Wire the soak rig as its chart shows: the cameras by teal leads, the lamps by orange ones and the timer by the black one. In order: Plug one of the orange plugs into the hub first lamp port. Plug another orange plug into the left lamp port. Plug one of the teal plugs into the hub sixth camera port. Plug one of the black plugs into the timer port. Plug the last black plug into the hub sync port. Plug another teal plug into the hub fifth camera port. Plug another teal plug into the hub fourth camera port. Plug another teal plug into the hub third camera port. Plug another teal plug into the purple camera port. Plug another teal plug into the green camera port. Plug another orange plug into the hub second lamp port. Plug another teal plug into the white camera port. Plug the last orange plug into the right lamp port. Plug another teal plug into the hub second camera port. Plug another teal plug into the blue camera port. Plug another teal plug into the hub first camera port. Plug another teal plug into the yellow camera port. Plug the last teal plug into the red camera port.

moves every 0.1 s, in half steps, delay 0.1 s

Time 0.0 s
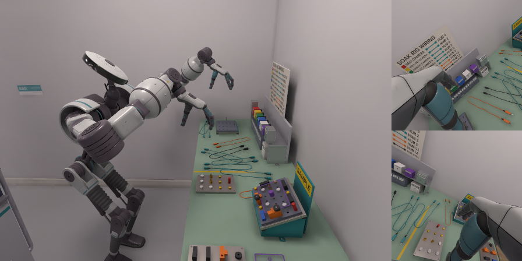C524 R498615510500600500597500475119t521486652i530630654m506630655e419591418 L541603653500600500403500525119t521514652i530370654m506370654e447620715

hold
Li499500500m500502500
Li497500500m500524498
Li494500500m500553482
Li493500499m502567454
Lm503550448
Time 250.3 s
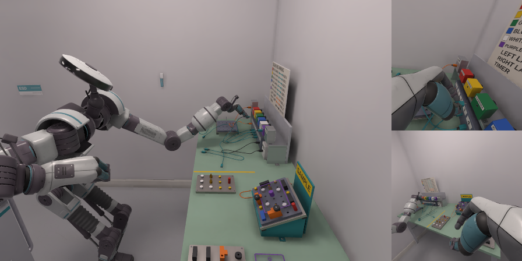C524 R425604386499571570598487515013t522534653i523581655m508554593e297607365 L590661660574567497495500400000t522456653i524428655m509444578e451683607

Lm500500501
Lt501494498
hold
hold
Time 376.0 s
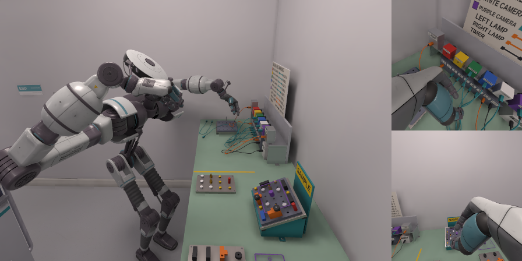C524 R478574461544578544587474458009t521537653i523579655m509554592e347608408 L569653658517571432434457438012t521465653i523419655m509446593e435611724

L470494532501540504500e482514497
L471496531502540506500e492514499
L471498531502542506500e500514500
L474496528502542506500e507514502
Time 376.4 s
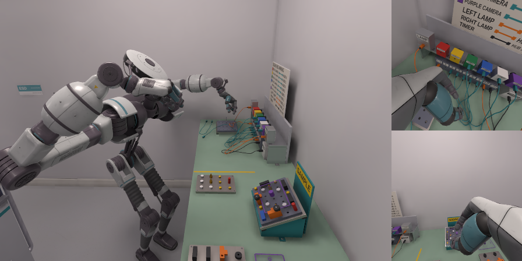C524 R478575461544578544587474458009t521537653i523579655m509554592e347608408 L561652664496573431421456458012t521465653i523419655m509446593e431613723

L474496528504540505500e510514502
L474498528504540505500e515510502
L475500530504542505500e521508503
L475500530503542503500
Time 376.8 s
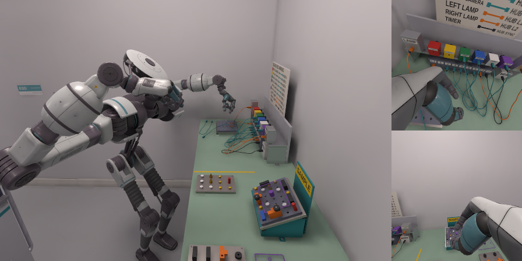C524 R478574461544578544587474458009t521537653i523579655m509554592e347608408 L555652670475574437413454481012t521465653i523419655m509446593e433616723

L477500528503540503500
L478500527504540502500
L478502527504542502500e527504503
L478502527504542502500e527506503
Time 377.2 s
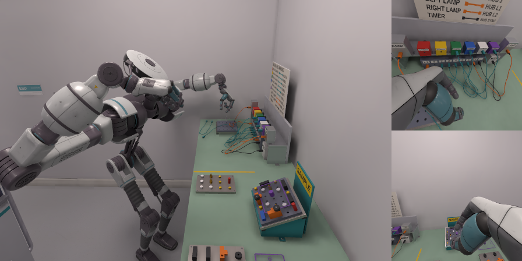C524 R478574461544578544587474458009t521537653i523579655m509554592e347608408 L549652676458575449412453505012t521465653i523419655m509446593e437617724

L478504527501540502500e528504502
Re498498501 L480504526501540502500e521502503
L480506526501542502500e521502503
L481504524502542499500e525502502
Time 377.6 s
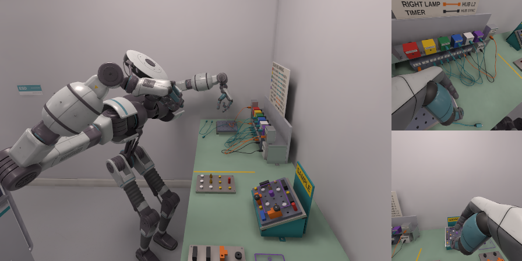C524 R478574461544578544587474458009t521537653i523579655m509554592e347609408 L544653682445575463417453529012t521465653i523419655m509446593e441618724

Re500500500 L481508524502542499500
L480506523500540500500
L480506523500540500500
L481510524497540500500e520478501
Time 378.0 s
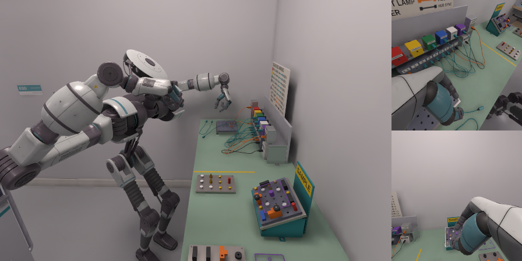C524 R478574461544578544587474458009t521537653i523579655m509554592e346608408 L540654687438576479426454549012t521465653i523419655m509446593e445618725

L487506519497532500500e510466502
L494504508500518500500e511474501
L498500501e503486500
Le500498500
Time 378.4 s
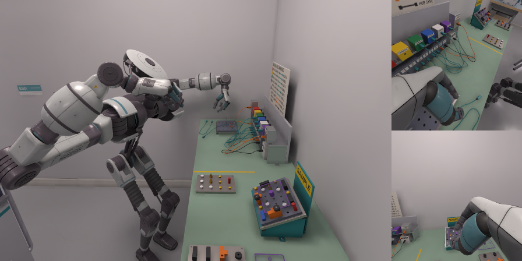C524 R478575461544578544587474458009t521537653i523579655m509554592e346608408 L537655691435576492439455565012t521465653i523419655m509446593e447614725

hold
hold
L494504508497516500500e506490500
L486508518496532501500e508464501
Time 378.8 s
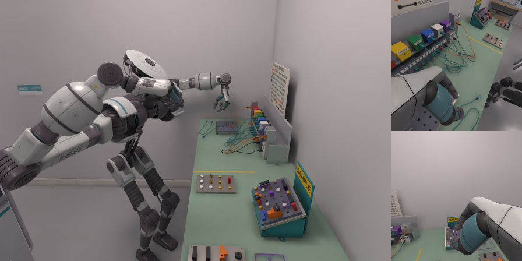C524 R478575461544578544587474458009t521537653i523579655m509554592e346608408 L537655691435576492439455565012t521465653i523419655m509446593e447614725

L484512522496540501500e513438499
L484512522496540501500e514440498
L483512520494540500500e517442495
L484512522493540501500e516436494
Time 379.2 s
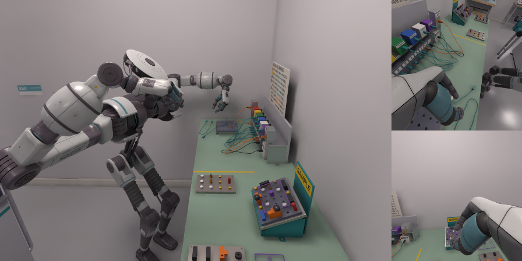C524 R478575461544578544587474458009t521537653i523579655m509554592e346608408 L534657696435576507459457581012t521465653i523419655m509446593e450604725

L484512522494540502500e523440493
L486512520494540502500e525446492
L485514519494540502500e525454492
L485514519494540505500e526452490
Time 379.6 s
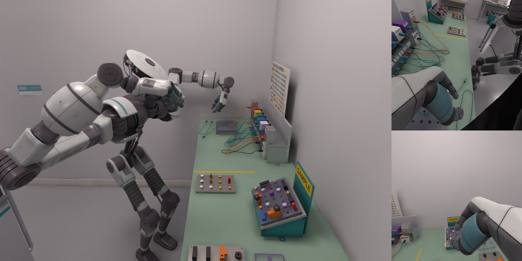C524 R478575461544578544587474458009t521537653i523579655m509554592e347608408 L530660701439576522484461591012t521465653i523419655m509446593e454593724

L485516519494538505500e531444486
L486516520494538505500e534440484
L487516519494540505500e532450485
L486516518495540507500e534454484
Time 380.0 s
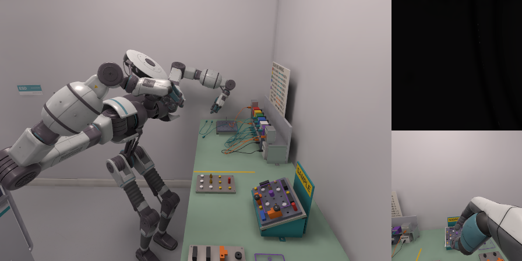C524 R478574461544578544587474458009t521537653i523579655m509554592e347608408 L527663706444575534511466593012t521465653i523419655m509446593e460582721

L485518519497540508500e529468488
L485516519497540508500e528468486
L485516519497540508500e529466485
L485518519497538508500e526474488
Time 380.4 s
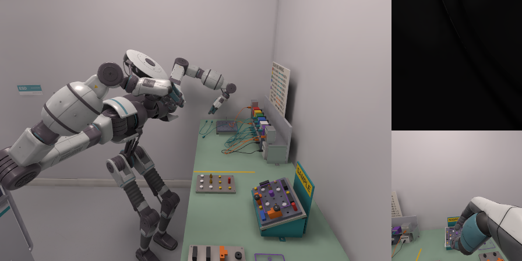C524 R478575461544578544587474458009t521537653i523579655m509554592e347608408 L525667710452574547538470587012t521465653i523419655m509446593e466574718

L486518518497538508500e523480490
L486520518498540510500e531472484
L487520519499540511500e531472484
L486520518501540510500
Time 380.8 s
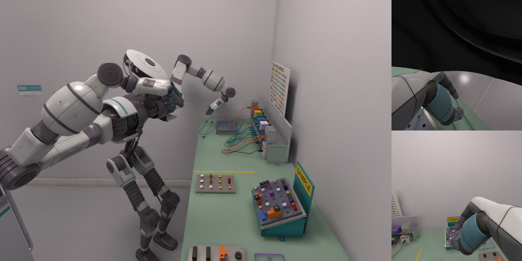C524 R478574461544578544587474458009t521537653i523579655m509554592e346608408 L522670714460573556560475576012t521465653i523419655m509446593e471569716

L486520518499538508500
L483522517501540510500
L485522519501540510500
L485524519502540509500
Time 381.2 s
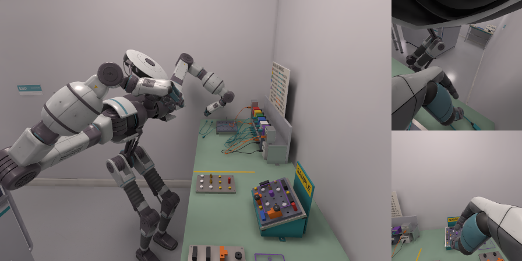C524 R478574461544578544587474458009t521537653i523579655m509554592e347608408 L519675718474570566582481553012t521465653i523419655m509446593e475566714

L486524518502538509500
L485524516505538509500e507496496
L483524517505538509500e507496496
L483526517505540509500e509494495
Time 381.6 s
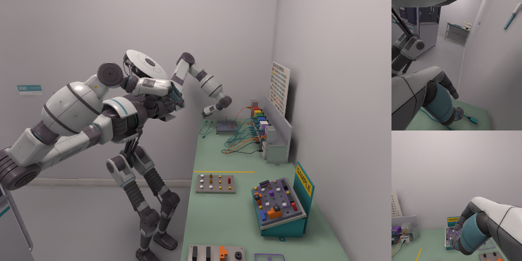C524 R478575461544578544587474458009t521537653i523579655m509554592e347608408 L517680723488568573595486529012t521465653i523419655m509446593e477565713

L485528519505540509500e513492494
L483530517507540508500e517492493
L482530519505540506500e515492492
L482530519505538506500e517496493
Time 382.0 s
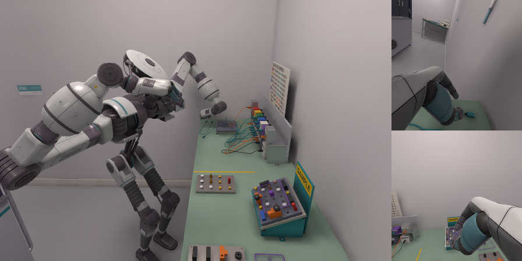C524 R478574461544578544587474458009t521537653i523579655m509554592e347608408 L514685727505565576600491500012t521465653i523419655m509446593e479564712

L485528516504532505500e516498494
L488524513505526503500e517500495
L489518509504518502500e513500497
L492512507501512502500e506500498
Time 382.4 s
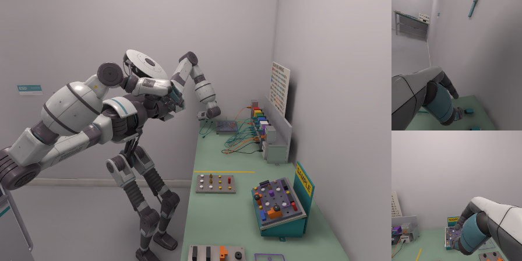C524 R478575461544578544587474458009t521537653i523579655m509554592e346608408 L512691730520562576598495479012t521465653i523419655m509446593e483563711

L497506503500506500500
hold
L500500500500500500500
hold
hold
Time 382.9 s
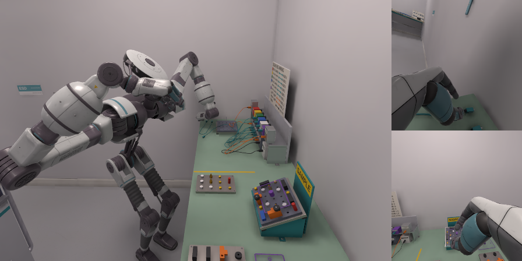C524 R478574461544578544587474458009t521537653i523579655m509554592e347608408 L511692730523562575597495475012t521465653i523419655m509446593e484563710

L508506525
L518514548e504506502
L523522560501498502500e510514505
L521526554e512518505
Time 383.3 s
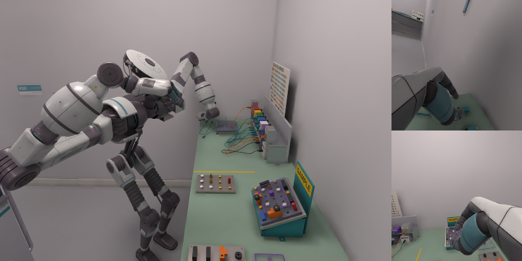C524 R478575461544578544587474458009t521537653i523579655m509554592e347608408 L514694737522562575597495475012t521465653i523419655m509446593e484563710

L513528536
L507526517
L503526503
L500524500
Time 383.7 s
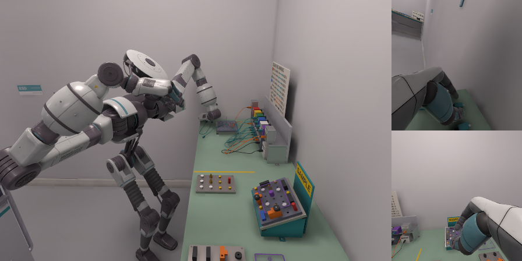C524 R478574461544578544587474458009t521537653i523579655m509554592e347608408 L516699743521562575597496476012t521465653i523419655m509446593e488567711

L498516501
L500508500
hold
L502506499497500500500i499498500
Lt499500500
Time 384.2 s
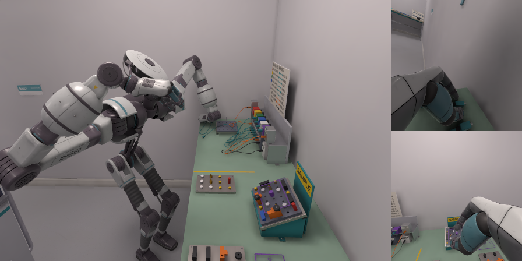C524 R478575461544578544587474458009t521537653i523579655m509554592e347608408 L516701743521561576597496476012t522465653i524420655m509446593e490570711

hold
Lt499498500i500503500
L502504499t499496500
hold
Lt499496500i500504500
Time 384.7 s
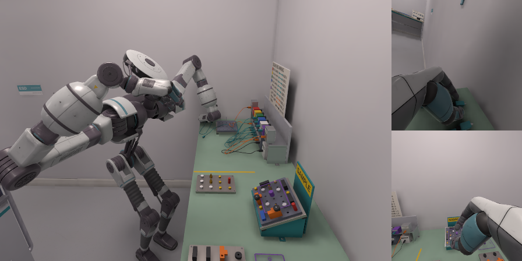C524 R478575461544578544587474458009t521537653i523579655m509554592e347608408 L516701743521562576597496476009t522463653i524421655m509446593e490569711

Lt499496500i500504500
Lt499496500i500504500
L501504502t499496500i500505500
Lt498495500i500504500
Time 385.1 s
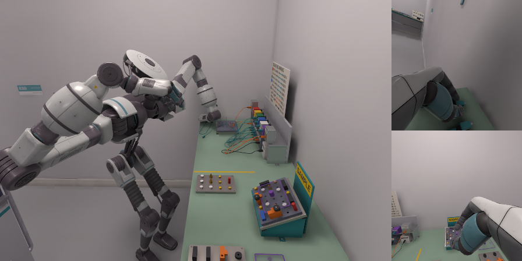C524 R478575461544578544587474458009t521537653i523579655m509554592e347608408 L516701743521562575597496476004t523460653i524425655m509446593e490569711

Lt498495500i500505500
Lt498498499i500502499
Lt499493497i501507497m500500498
Lt500488496i502512496m500501496
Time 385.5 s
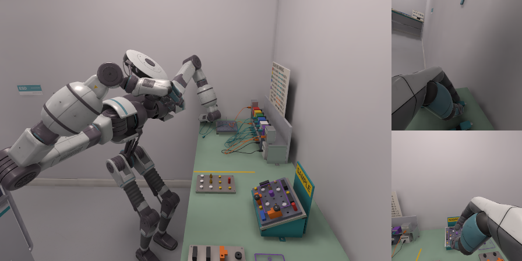C524 R478575461544578544587474458009t521537653i523579655m509554592e347608408 L516701743521562575597496476001t523458654i524427655m509446593e489569711

Lt500486495i502513495
Li502512496m500500496
Li502512496m500500496
L500500500m500500496
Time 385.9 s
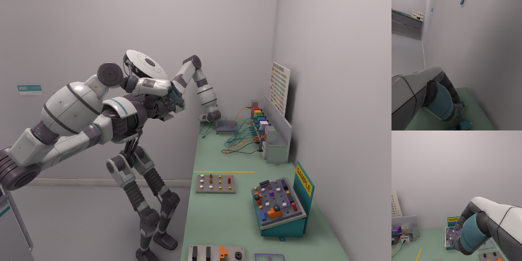C524 R478575461544578544587474458009t521537653i523579655m509554592e347608408 L516701743521562575597496476000t523457653i524429654m509447588e489569711

L500490500m500500496
L500476500e482486500
L503452497500502500500t500492498i501509497m500500496e466468498
L506434495500504500500t500496499i501505498m500500496e459454493
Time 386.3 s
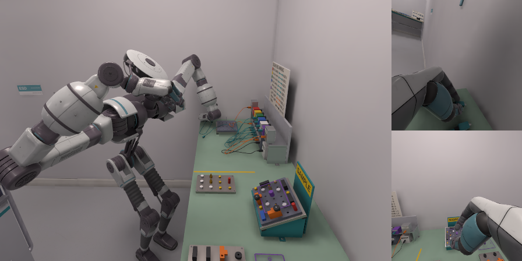C524 R479574461544578544587474458009t521537653i523579655m509554592e347608408 L516698743521562575597496476000t522456652i524428655m509446583e488568711

L516416488501510502500m500499497e456442486
L527406482501516502500e453438480
L541406474503524500500t501493498i501507498m500498499e456438477
L552414468503530500500t501492498i501508498e463444476
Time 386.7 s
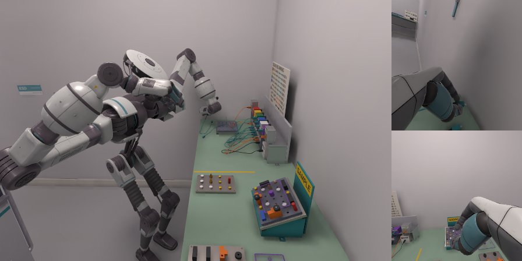C524 R478575461544578544587474458009t521537653i523579655m509554592e347608408 L520681740527563573595497468000t522457653i524428654m509446580e479557709

L561428460503534500500t501490497i501510497m500499499e476454479
L565440456503538500500t502489497i502511497e483464480
L565454453503540500500t502488497i502513496e491472484
L564464452503540500500t502487497e495478486
